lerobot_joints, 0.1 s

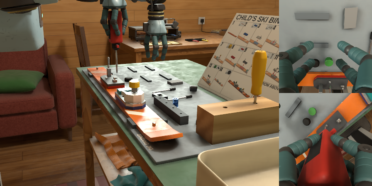R joints 99 -2 -84 88 -83 96 44, 373 80 1027, 2 2 -100, -69 -72 -2, 15, tips 20 -15 128, 19 16 129, -19 17 130, -19 -19 130. L joints 89 30 -92 82 -90 86 -38, 534 99 930, 0 0 -100, 0 -100 0, 39, tips 19 28 131, 19 -28 131, -19 -28 131, -19 28 131. Torso joints 679. Base. Camera 89 -955 1140, 32 90 -30, 94 -34 0
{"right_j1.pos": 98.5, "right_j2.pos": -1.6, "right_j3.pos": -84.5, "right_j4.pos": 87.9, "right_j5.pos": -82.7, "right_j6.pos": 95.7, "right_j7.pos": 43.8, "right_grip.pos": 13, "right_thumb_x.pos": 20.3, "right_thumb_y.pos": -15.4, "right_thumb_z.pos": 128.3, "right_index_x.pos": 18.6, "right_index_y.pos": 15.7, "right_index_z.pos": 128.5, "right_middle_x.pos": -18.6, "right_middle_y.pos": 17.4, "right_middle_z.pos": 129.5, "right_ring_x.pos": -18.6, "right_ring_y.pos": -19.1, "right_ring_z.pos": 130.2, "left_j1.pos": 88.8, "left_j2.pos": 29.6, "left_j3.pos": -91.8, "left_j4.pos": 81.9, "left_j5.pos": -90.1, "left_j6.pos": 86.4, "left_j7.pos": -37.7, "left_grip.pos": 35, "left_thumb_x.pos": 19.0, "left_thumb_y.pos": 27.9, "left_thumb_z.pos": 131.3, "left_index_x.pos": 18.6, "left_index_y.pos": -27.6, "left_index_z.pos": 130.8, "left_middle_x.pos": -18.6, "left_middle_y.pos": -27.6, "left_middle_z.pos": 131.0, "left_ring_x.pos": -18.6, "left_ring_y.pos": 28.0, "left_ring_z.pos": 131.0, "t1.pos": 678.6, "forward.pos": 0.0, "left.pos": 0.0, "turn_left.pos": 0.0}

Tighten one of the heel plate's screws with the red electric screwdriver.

{"right_j1.pos": 98.2, "right_j2.pos": -1.5, "right_j3.pos": -84.8, "right_j4.pos": 88.2, "right_j5.pos": -83.0, "right_j6.pos": 95.3, "right_j7.pos": 43.9, "right_grip.pos": 0, "right_thumb_x.pos": 18.5, "right_thumb_y.pos": 8.3, "right_thumb_z.pos": 115.9, "right_index_x.pos": 18.6, "right_index_y.pos": -20.1, "right_index_z.pos": 104.9, "right_middle_x.pos": -18.6, "right_middle_y.pos": -21.9, "right_middle_z.pos": 103.0, "right_ring_x.pos": -18.6, "right_ring_y.pos": 22.2, "right_ring_z.pos": 103.2, "left_j1.pos": 88.7, "left_j2.pos": 29.6, "left_j3.pos": -91.8, "left_j4.pos": 81.9, "left_j5.pos": -90.2, "left_j6.pos": 86.3, "left_j7.pos": -37.7, "left_grip.pos": 36, "left_thumb_x.pos": 18.9, "left_thumb_y.pos": 28.2, "left_thumb_z.pos": 131.4, "left_index_x.pos": 18.6, "left_index_y.pos": -28.5, "left_index_z.pos": 131.3, "left_middle_x.pos": -18.6, "left_middle_y.pos": -28.0, "left_middle_z.pos": 131.1, "left_ring_x.pos": -18.6, "left_ring_y.pos": 28.4, "left_ring_z.pos": 131.1, "t1.pos": 678.8, "forward.pos": 0.0, "left.pos": 0.1, "turn_left.pos": 0.0}
